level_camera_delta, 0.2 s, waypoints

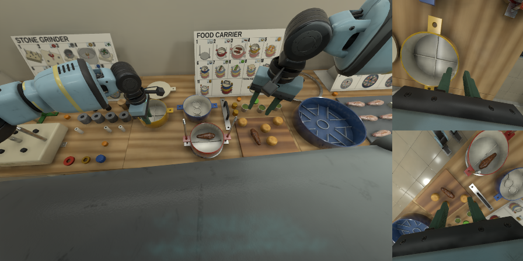R 210 338 279, -1 100 -4, -90 1 44, 46. L -208 469 329, 0 100 0, 6 0 -100, 27. Base. Head -6 60. Camera 551, 0 87 50, 100 0 0

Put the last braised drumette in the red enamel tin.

R520509499501483501503 L500499501501499501500 B499500500 E501500
